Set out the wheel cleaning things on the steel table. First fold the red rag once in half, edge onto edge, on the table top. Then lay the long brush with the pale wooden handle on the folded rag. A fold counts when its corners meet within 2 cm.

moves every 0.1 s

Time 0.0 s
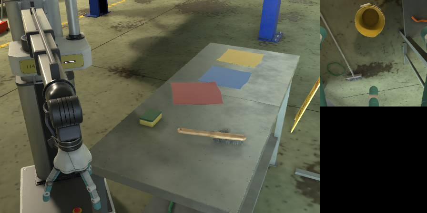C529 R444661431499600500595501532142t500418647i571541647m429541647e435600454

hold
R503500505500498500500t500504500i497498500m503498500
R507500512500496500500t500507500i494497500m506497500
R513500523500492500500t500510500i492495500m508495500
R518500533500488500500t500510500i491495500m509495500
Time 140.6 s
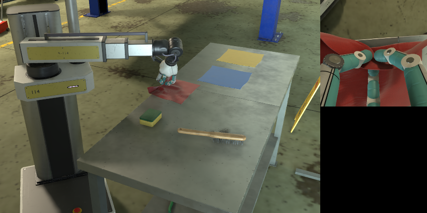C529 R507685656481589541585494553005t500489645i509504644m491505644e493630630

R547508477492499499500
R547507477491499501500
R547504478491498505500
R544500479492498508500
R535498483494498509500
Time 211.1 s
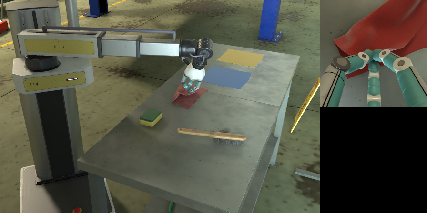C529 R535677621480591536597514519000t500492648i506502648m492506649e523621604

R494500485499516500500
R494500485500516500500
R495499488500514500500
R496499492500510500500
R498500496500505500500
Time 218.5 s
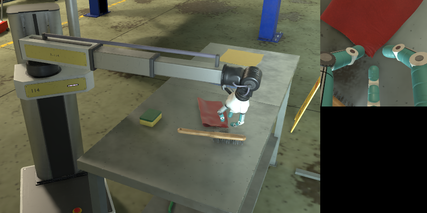C529 R572684563481591536598514516033t500476647i521512647m479513646e561628550

hold
R500499500
R500495500e500495500
R500487500e500487500
R500479500e500481499
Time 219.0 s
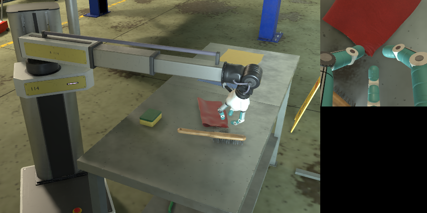C529 R573681563481591536598514516033t500476647i521512647m479513646e561626550

R499473500e500477498
R499472500e501477498
R500475500e500477500
R500481500e499480502
hold
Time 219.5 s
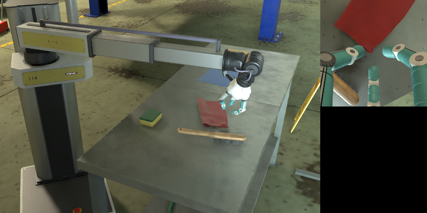C529 R572669563481591536598514516033t500476647i521512647m479513646e561614550

hold
hold
R499501499500498499500t500497500i503502500m497501500
R498501497499495497500t500493500i506503500m494503500
R497502493499491495500t500490500i509505500m492505501
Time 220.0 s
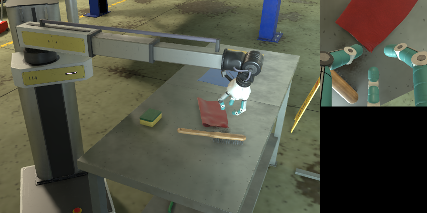C529 R572670562482592534597511521041t500471647i525514647m475514646e560613550

R496503491499488494500t500489500i510506500m490506501
R496503490498486493500t500489500i510506500m490506500
R496504490497485492500t500491500i509505500m491505500
R495503489497485492500
R495503488497485493500
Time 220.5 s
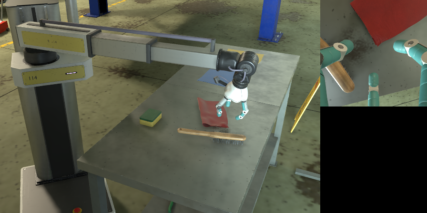C529 R570672556486595526589500545069t500457647i537521647m463521647e555613549

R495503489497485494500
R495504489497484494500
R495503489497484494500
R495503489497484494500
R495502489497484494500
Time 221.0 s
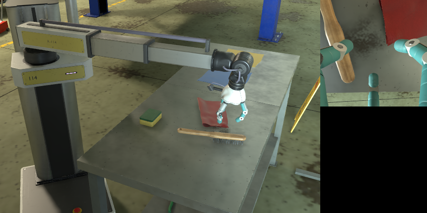C529 R567673550490598518572494569071t500457647i538522647m462522647e551613549

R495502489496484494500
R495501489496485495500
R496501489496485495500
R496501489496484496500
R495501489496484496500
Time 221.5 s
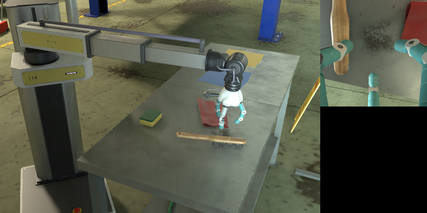C529 R565674544495599509548494588071t500457647i538522647m462522647e545613548

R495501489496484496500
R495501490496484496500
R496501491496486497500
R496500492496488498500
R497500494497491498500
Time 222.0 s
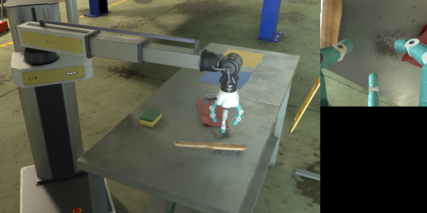C529 R563675538499600501524499597071t500457647i538522647m462522647e541613548

R498500496498494499500
hold
R500500499
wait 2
R498500490500498500500
R495499479500496500500
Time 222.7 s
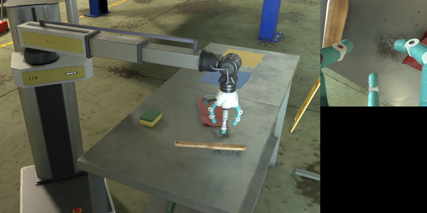C529 R563675537500600500520500598071t500457647i538522647m462522647e540613547

R493500469500494500500
R493500467500494500500
R493500470500495500500
R495499478500496500500
R497499489
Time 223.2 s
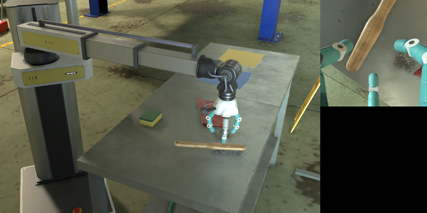C529 R559675521500600500510500600071t500457647i538522647m462522647e537613533

R499500496
hold
hold
hold
R500505501e499505501
R500513501e499513501
